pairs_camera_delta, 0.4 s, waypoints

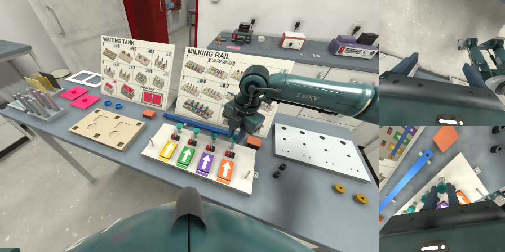R 156 38 502, 0 70 71, 62 56 -55, 24. L -472 113 265, 0 71 71, 98 14 -13, 110. Base. Head 0 45. Camera 473, 0 -70 -71

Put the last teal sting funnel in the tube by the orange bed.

R: position x=-1 y=+6 z=+6 rotation rx=-0.4 ry=+0.0 rz=+0.0 grip=-8 | L: position x=+1 y=-1 z=+0 rotation rx=+0.2 ry=+0.3 rz=+0.3 | base forward=+0 left=+0 turn_left=+0.0
